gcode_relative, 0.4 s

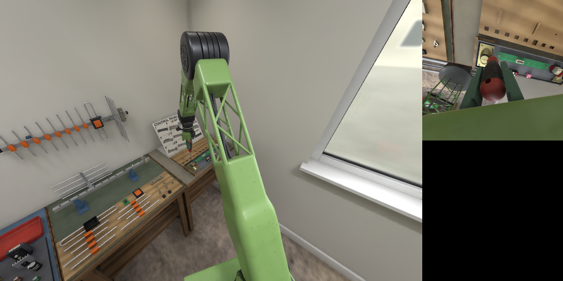R 830 92 163, 0 -1 -100, 88 -47 0, 32. Base. Camera 25 170 760, 79 -23 -56, -28 -96 0

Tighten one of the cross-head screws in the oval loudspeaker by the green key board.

G91 G1 X0.1 Y0.0 Z-4.5 A0.0 B0.0 C0.0 S0.5
